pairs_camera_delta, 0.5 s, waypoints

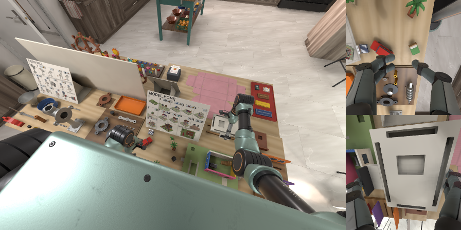R 344 77 794, -4 62 78, 30 -74 60, 126, tips 0 -89 136, 12 86 138, -12 86 139. L -210 204 711, 0 51 86, -34 81 -48, 35, tips 0 27 145, 12 -25 146, -12 -26 146. Base. Camera 865, 0 -51 -86

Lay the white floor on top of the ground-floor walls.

R: position x=+0 y=-9 z=-14 rotation rx=+0.0 ry=+0.0 rz=+0.0 thumb thumb_x=+0 thumb_y=+20 thumb_z=+9 index index_x=+0 index_y=-16 index_z=+7 middle middle_x=+0 middle_y=-16 middle_z=+7 | L: position x=+0 y=-9 z=-15 rotation rx=+0.1 ry=+0.0 rz=+0.0 thumb thumb_x=+0 thumb_y=+1 thumb_z=+0 index index_x=+0 index_y=+0 index_z=+0 middle middle_x=+0 middle_y=+1 middle_z=+0 | base forward=+0 left=+0 turn_left=+0.0
